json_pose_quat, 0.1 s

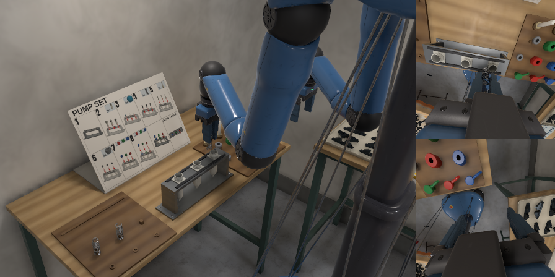R 300 -350 981, 0 0 -100, 0 -100 0, 94. L 431 19 996, 0 0 -100, 0 -100 0, 19. Base. Camera -261 859 1710, 53 -64 -55, -76 -65 2
{"right": {"position": [0.300, -0.350, 0.981], "rotation": [0.000, 1.000, 0.000, 0.000], "gripper": 0.094}, "left": {"position": [0.431, 0.019, 0.996], "rotation": [0.002, -1.000, 0.002, -0.002], "gripper": 0.019}, "base": [0.000, 0.000, 0.000]}

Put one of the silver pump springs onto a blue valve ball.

{"right": {"position": [0.300, -0.350, 0.982]}, "left": {"position": [0.431, 0.002, 0.991], "rotation": [-0.001, -1.000, 0.002, -0.002], "gripper": 0.015}}
